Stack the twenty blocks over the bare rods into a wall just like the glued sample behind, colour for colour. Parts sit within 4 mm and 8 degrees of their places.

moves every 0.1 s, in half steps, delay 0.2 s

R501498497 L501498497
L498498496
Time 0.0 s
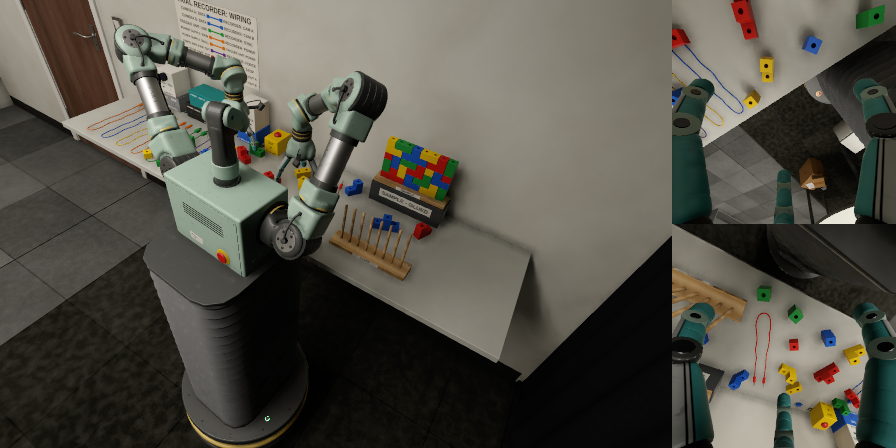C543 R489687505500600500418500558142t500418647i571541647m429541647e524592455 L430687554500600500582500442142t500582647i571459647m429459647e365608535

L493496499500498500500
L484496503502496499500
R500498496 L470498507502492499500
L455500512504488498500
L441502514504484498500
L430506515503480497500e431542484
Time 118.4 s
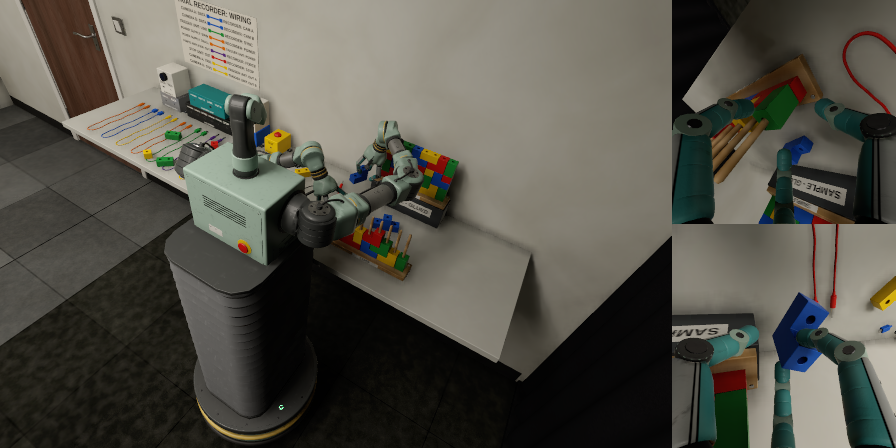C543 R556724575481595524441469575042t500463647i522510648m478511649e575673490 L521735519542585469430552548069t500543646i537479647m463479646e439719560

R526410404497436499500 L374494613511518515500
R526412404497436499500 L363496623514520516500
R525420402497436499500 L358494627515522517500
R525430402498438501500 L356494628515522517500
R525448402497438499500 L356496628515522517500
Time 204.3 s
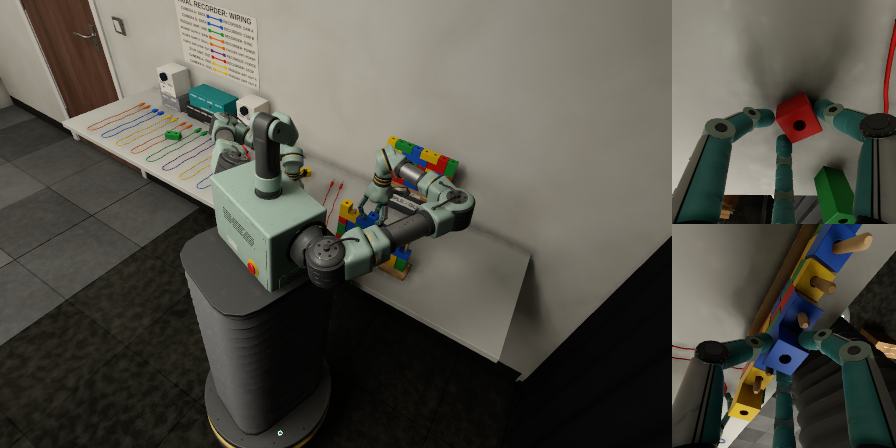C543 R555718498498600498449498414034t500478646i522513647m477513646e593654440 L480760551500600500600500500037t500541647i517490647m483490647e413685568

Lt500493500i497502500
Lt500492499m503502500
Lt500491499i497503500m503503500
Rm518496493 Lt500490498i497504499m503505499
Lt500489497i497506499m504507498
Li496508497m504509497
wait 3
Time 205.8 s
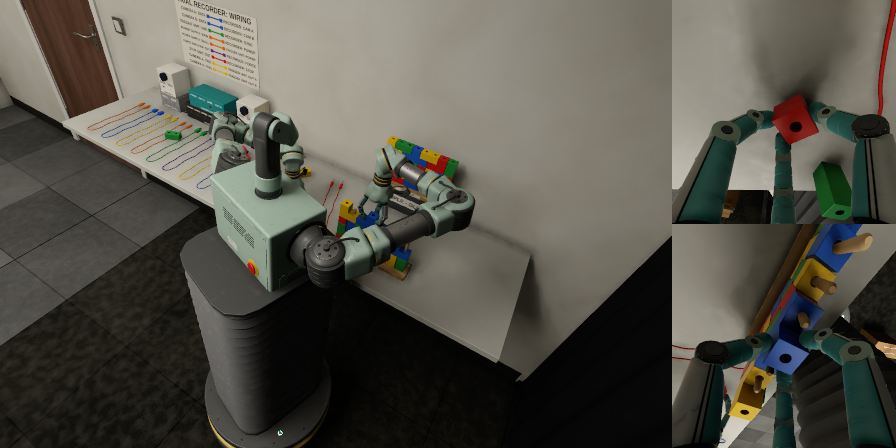C543 R555717498498600498449498414036t500477646i524514647m476514647e593653440 L480755551500600500600500500031t500536647i514491648m486491648e412682568

R507456492500496500500t500487500i509506499m491505500 L526328479498516501500
R520470486500490500500i508504499m493504500e499486494 L549326464498528501500e572424522
R542486476500482500500 L581336443500546500500
R563494464500472500500t500497500i502501500 L609352425501562502500
R584498452502462499500 L630384414501574502500
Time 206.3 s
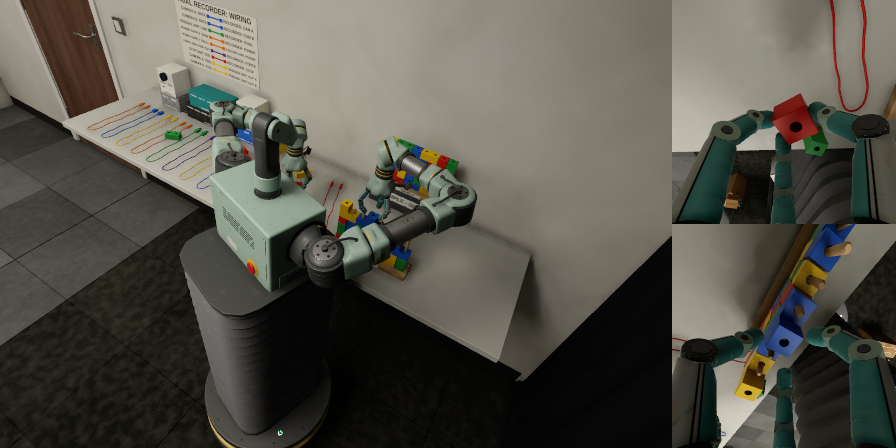C543 R556710498499600498452498413057t500464646i532519646m468519647e593649437 L484725549501600499600499491031t500536647i514491648m486491648e420670571

R597498444502454499500 L641418404501580502500
R607498440502450499500 L644452401501582502500
R608498439502448499500 L645474400500582500500
R610496438502448499500 L646488402500584500500
R610498438502448499500t500499501 L646494402501584497500
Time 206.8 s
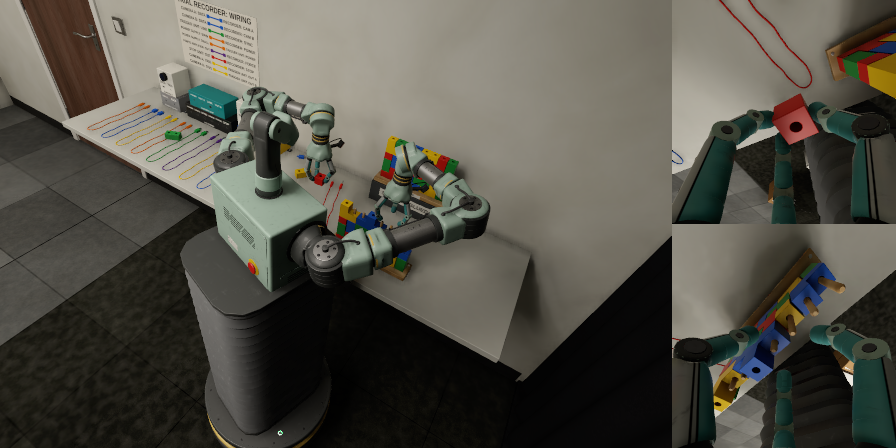C543 R573710489499600499476499403060t500463646i533519646m467519647e598648422 L509707533499600500584501445031t500536647i514491648m486491648e456658571

R610498438502448499500 L646498402501584497500
R610500438501448497500 L646498402501584497500
R610502438499446498500 L646498402500584500500
R610508438499446498500 L646496402500584500500e645482398
R609514441500446500500 L645498404501584497500
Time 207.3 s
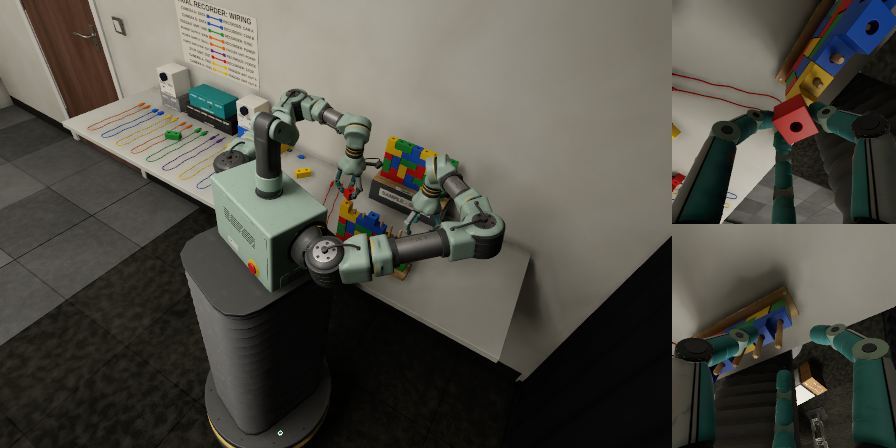C543 R594710477500600500510500400061t500462647i533519646m467519647e600647406 L537706514499600501542501409031t500536647i514491648m486491648e488652558

R609522441502448499500 L645496404501584497500
R609526441502448499500 L643498405501584497500
R607530440502448499500 L643500405501582497500
R600530445502450499500 L633504412501578497500
R589528450502456499500 L620508420500570496500
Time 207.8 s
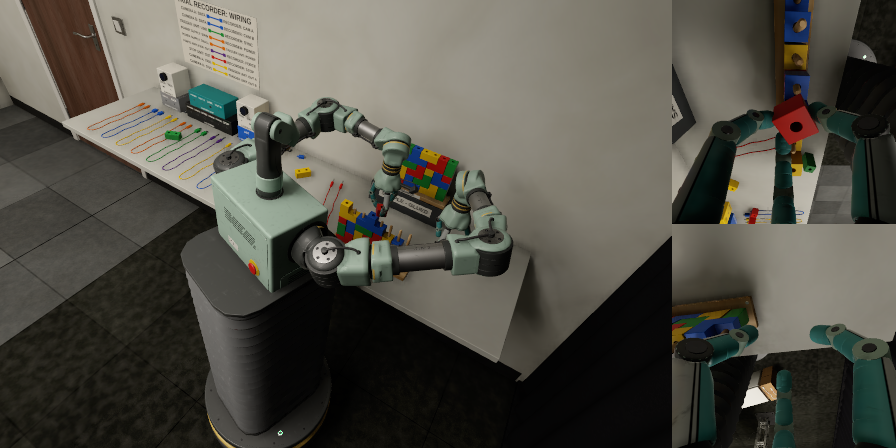C543 R616714466500600500543500410061t500462647i533519646m467519647e601649396 L566706496499600501488501401031t500536647i514491648m486491648e512648535

R568520462499466498500 L591508440501554497500
R547512474499476498500 L563508460499538498500
R526504486499484498500 L534504478499522498500
R510500493
hold
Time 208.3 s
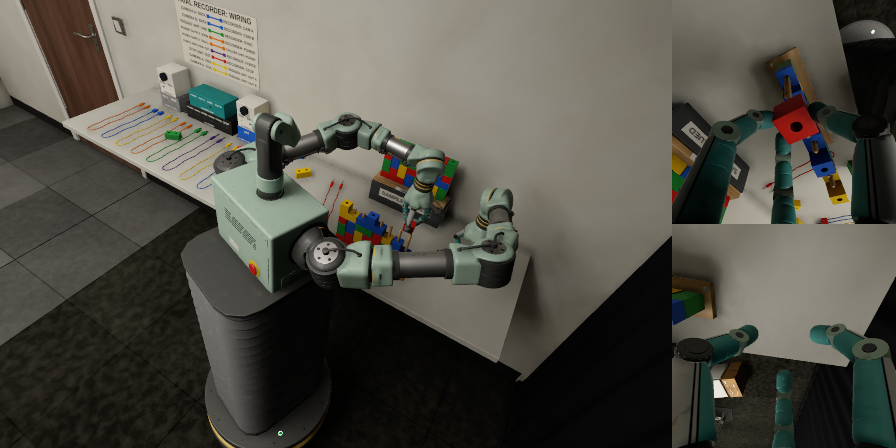C543 R631719458499600501564501423061t500462647i533519646m467519647e601652393 L586708482500600501451501413031t500536647i514491648m486491648e523649515

hold
hold
hold
hold
hold
R495496503 L493498503
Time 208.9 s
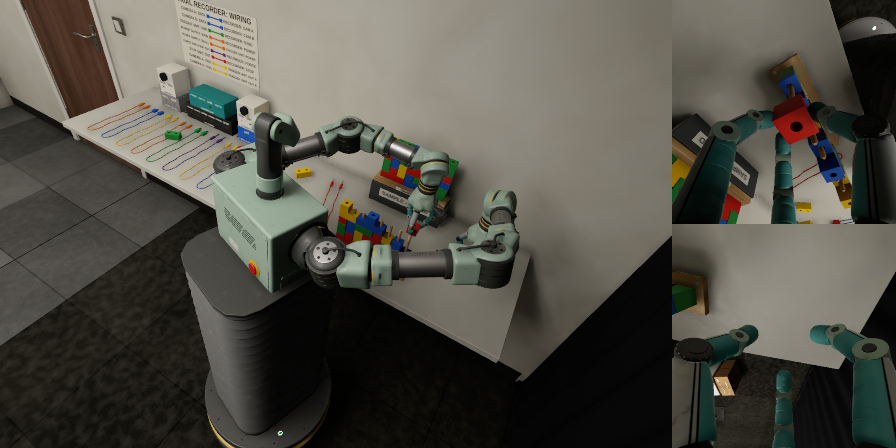C543 R632719457500600500566501425061t500462647i533519646m467519647e601652393 L587709481501600501448501414031t500536647i514491648m486491648e524649514

L491498504
hold
R495496503
hold
hold
hold
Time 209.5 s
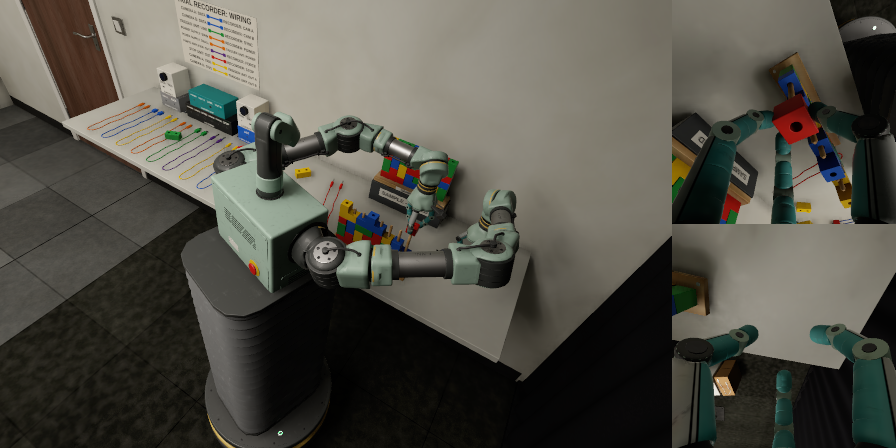C543 R632719457500600500566501425061t500462647i533519646m467519647e602652393 L587709482501600501448501414031t500536647i514491648m486491648e523649514

L497506499
L497516499501500502500
L497528499
L497534499
L497540499
L497548499e507546501
L497564499
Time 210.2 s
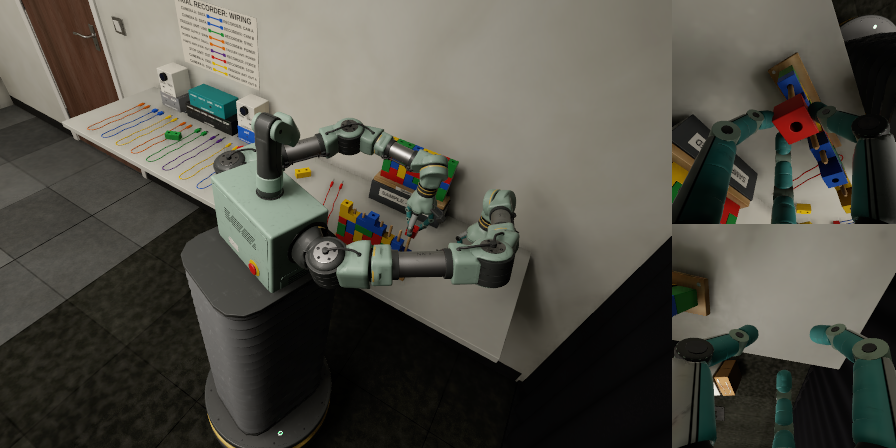C543 R632719457500600500566501425061t500462647i533519646m467519647e602652394 L587713482500600501448501414031t500536647i514491648m486491648e524652514

L497578499
L496580502
L496572500
L496554500
L496536500
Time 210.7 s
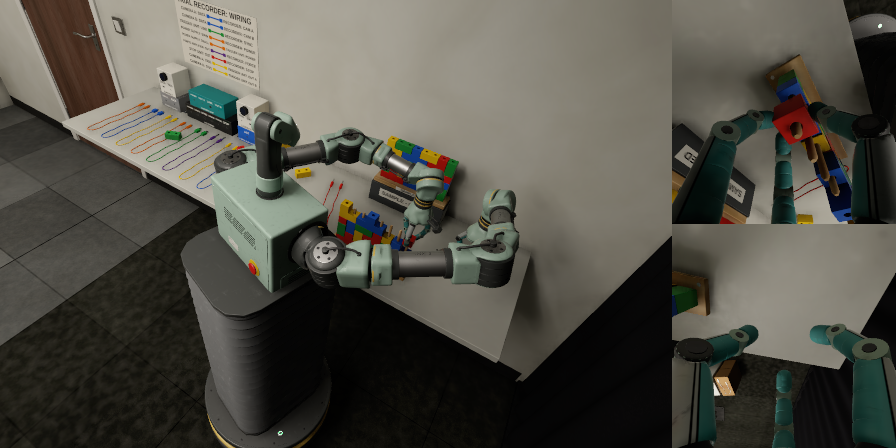C543 R632719458500600500566501425061t500462647i533519646m467519647e602652394 L587726482500600501448501414030t500536647i514491648m486491648e525662515

L496520500
hold
hold
hold
hold
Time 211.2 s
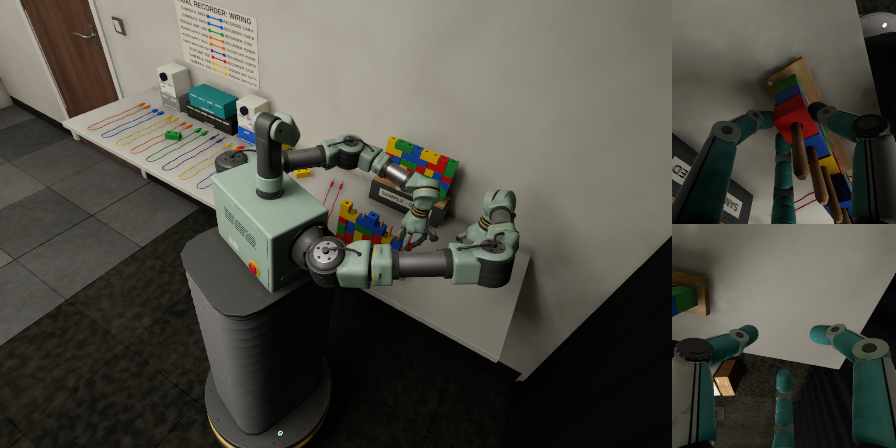C543 R632719457500600500566501425061t500462647i533519646m467519647e602652394 L587733482500600501448501414030t500536647i514491648m486491648e525666515

R496494500t500496500i503502500m497502500 L496496502t500498499i498502499m503506498
R496490500 L496494500t500499500i499501500m501502500
R496484500 L496492500t500501500i501500500m499499500
R496478500 L496490500t500501500i502499500m498498500
R497476499 L496482500t500502500i504498500m496498500
R497476499 L496470500t500503500i504498500m495498500
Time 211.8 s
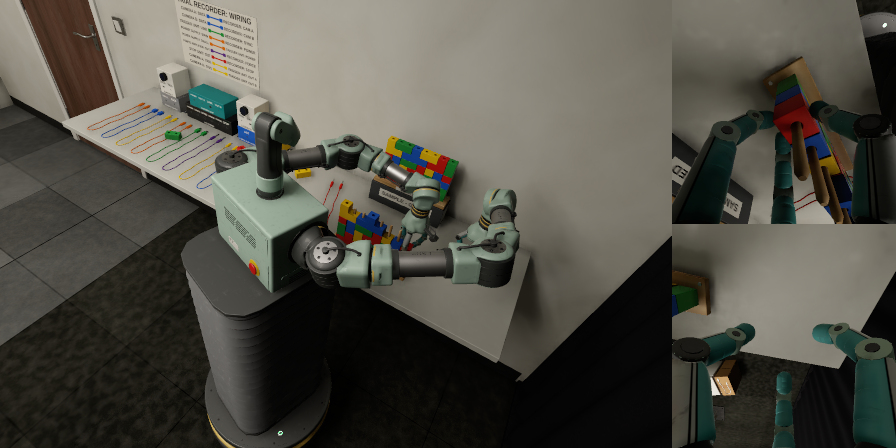C543 R632717457500600500566501425067t500458647i536521646m464521647e601651393 L587732482500600501448501414034t500539648i515490648m485489648e525665515

R497480499 L496438500t500510499i516491499m484492499
R496486500 L496410500t500517499i523488498m477488498
R496490500 L496390500t500512499
L492392502t500503500i512494499m488494499
L485414509500502500500t500496500m496498499
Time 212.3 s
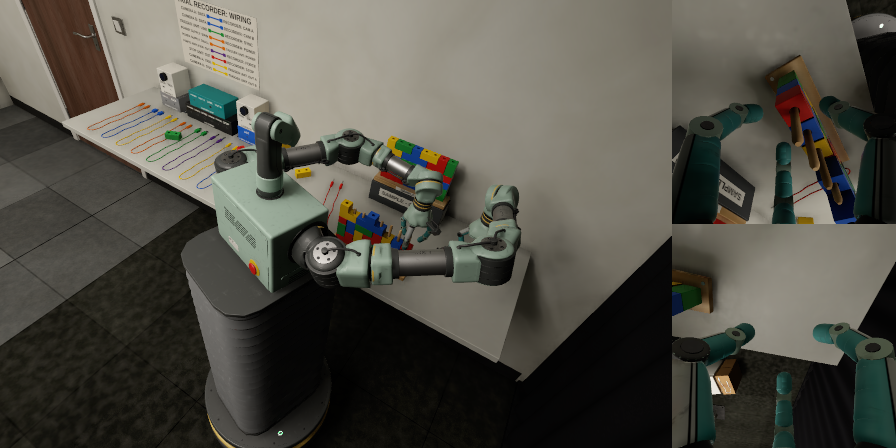C543 R632715457500600500566501425067t500458647i536521646m464521647e601649393 L587721482500600501448501414074t500554647i535479647m465479647e525658515

L470442521t500494500
R494496501 L444468541500506500500t500494500
R486496502 L417484563500508500500e448492597
R460496505503500501500 L390492586500512500500t500497500
R431496508503500503500 L368496601498512501500
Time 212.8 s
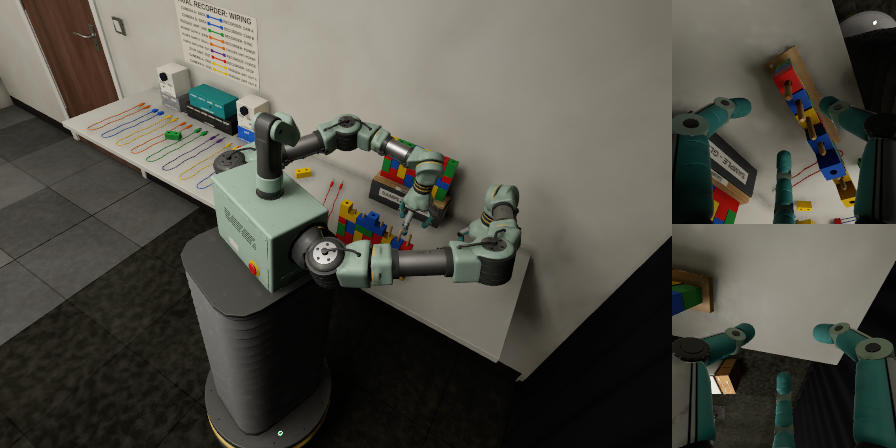C543 R631715457500600500566501425067t500458647i536521646m464521647e601649393 L581710487500600502446502416076t500547647i539477646m461477646e520649522

R390496511506500504500 L356498608498514501500
R357496515507500506500 L351498611498514501500
R334496522508500507500 L350498614498514501500
R321496528509500509500 L350498614501514502500e356504613
R316498532509500509500 L351498615501514502500
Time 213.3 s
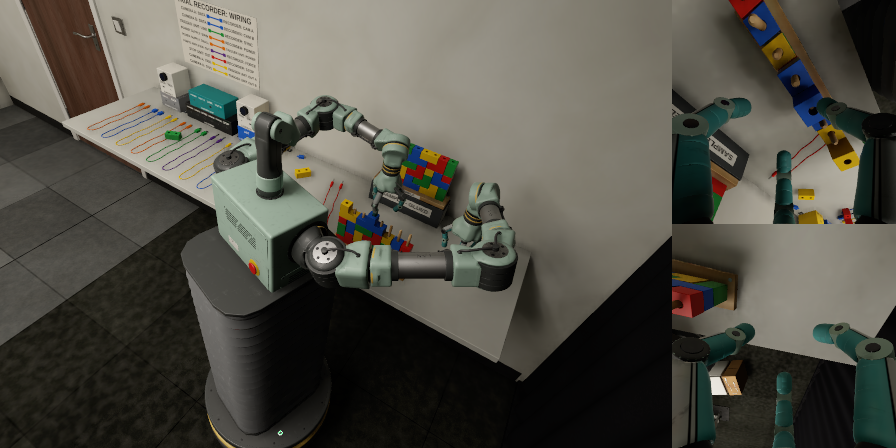C543 R612714460497600504566505425067t500458647i536521646m464521647e601650388 L556710507501600501439501421075t500546647i539477646m461477646e499648549

R315498537509500509500 L351500615501514502500
R315500544509500509500 L351504615499514503500
R317502547510500511500 L350508614499514503500
R319510553510500511500 L350516614499514503500
R321518556510500511500e501518616 L350522614500514500500
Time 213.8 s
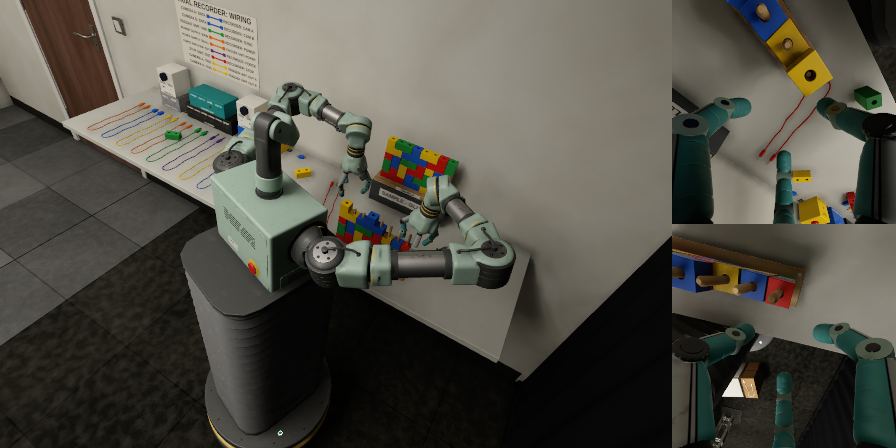C543 R578715468493599510566512426067t500458647i536521646m464521647e602651395 L528710529501600500432501427075t500546647i539477646m461477646e468649566

R323530560510500511500e494526635 L352528613500514500500
R324538564511500510500 L353530610500514500500
R327544569511500510500 L363530603501514502500
R330548572511502510500 L377528592501512502500
R333548577510502511500 L404522569501510502500
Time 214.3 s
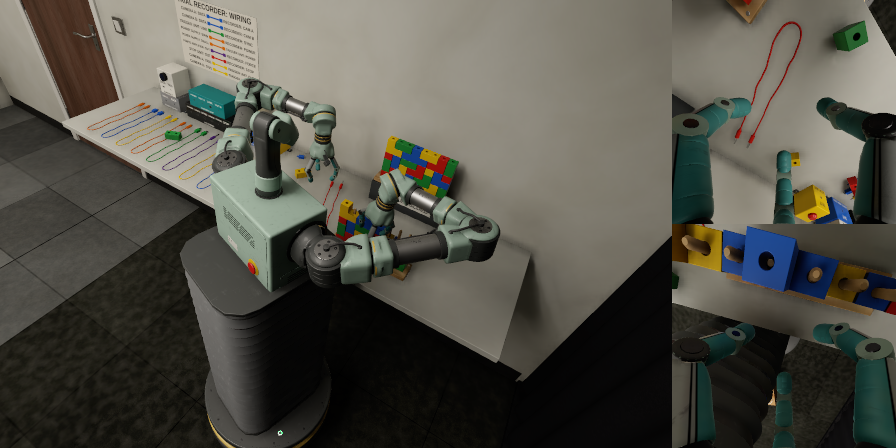C543 R544720481487598516565521427067t500458647i536521646m464521647e600656421 L501715552501600500425501433075t500546647i539477646m461477646e433653571

R335548581510500511500 L432514549
R337548586511500510500 L460506527501504502500
R339548590510500508500
R341550594510500508500
R342548597510500508500
